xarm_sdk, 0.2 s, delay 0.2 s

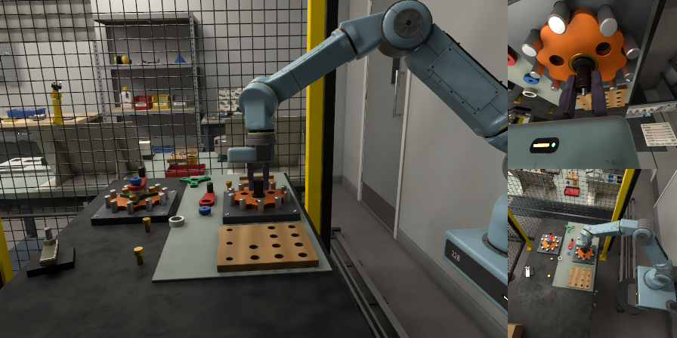R 625 -104 57, 0 17 -99, -100 3 0, 21. Base. Camera 685 693 318, -5 -96 -27, -100 6 -3
arm.set_servo_cartesian([625.0, -104.3, 57.3, 179.9, 9.7, -91.7])
arm.set_gripper_position(252)
base.move(0.0, 0.0, 0.0)

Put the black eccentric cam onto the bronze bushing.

arm.set_servo_cartesian([625.5, -105.4, 54.7, 179.9, 9.7, -91.8])
arm.set_gripper_position(0)
